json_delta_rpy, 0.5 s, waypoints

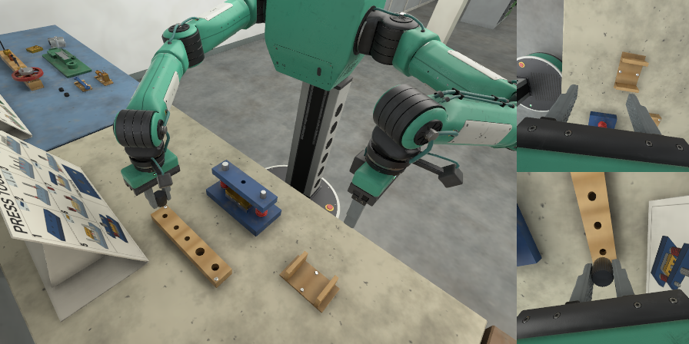R 773 13 92, 0 0 -100, 100 -10 0, 27. L 591 420 212, 0 0 -100, 100 -10 0, 72. Camera 997 453 631, -59 -41 -70, -61 79 6

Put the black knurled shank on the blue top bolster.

{"right": {"position": {"x": -35.2, "y": 24.0, "z": 65.9}, "rotation": {"roll": -0.1, "pitch": 0.1, "yaw": 0.0}, "grip": 0.00}, "left": {"position": {"x": -0.1, "y": 0.1, "z": 0.0}, "rotation": {"roll": 0.1, "pitch": -0.1, "yaw": -0.1}}}
